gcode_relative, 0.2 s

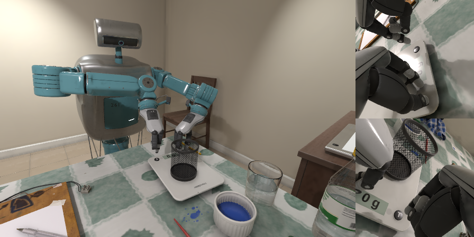R 633 -64 58, 0 0 -100, 94 -34 0, 0, tips 21 44 80, 17 47 124, 6 44 74. L 650 46 35, 0 2 -100, -17 98 2, 14, tips 15 -33 125, 21 -63 126, 4 -61 125. Camera 1081 -334 346, -74 59 -32, 62 79 3

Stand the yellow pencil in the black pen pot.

T1 G91 G1 X-0.9 Y0.3 Z25.3
T2 G91 G1 X-0.1 Y5.1 Z21.4 A0.0 B0.1 C-0.5 S13.5
T2 M100 (thumb) -0.1 0.0 -1.1
T2 M100 (index) -0.6 1.4 0.0
